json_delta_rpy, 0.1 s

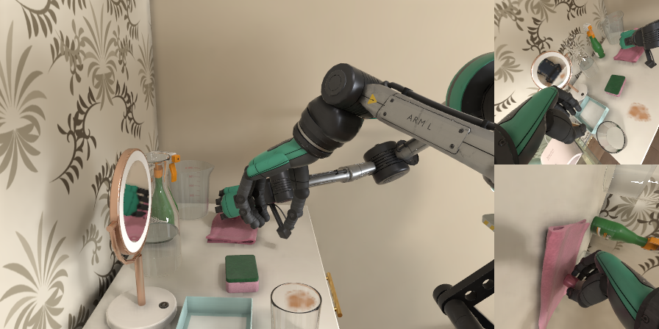R 610 -339 36, 13 -87 -47, 96 24 -18, 21, tips 16 27 125, 21 65 125, 4 62 125, -13 61 122, -28 61 109. L 514 116 224, 0 -1 -100, -89 46 -1, 26, tips 15 -26 124, 21 -67 125, 4 -67 125, -12 -68 122, -27 -69 109. Camera 535 664 472, 4 -96 -29, -100 -4 0

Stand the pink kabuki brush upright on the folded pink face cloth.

{"right": {"position": {"x": -0.3, "y": 0.2, "z": -2.2}, "grip": 0.07}}
